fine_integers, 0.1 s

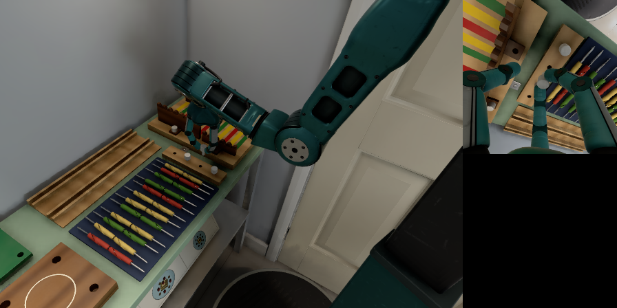R 421 69 83, 0 0 -100, -38 93 0, 32, tips 0 -39 153, 14 8 155, -15 9 155. Base. Camera -108 453 653, 54 -50 -67, -60 -79 10
42136,6857,8302,5996,-30796,37,3157,0,-3878,15252,1403,810,15475,-1496,864,15485,0,0,0

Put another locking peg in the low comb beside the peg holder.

43499,3237,9167,6000,-30840,498,1678,0,-3854,15214,362,144,14978,-454,197,15004,0,0,4
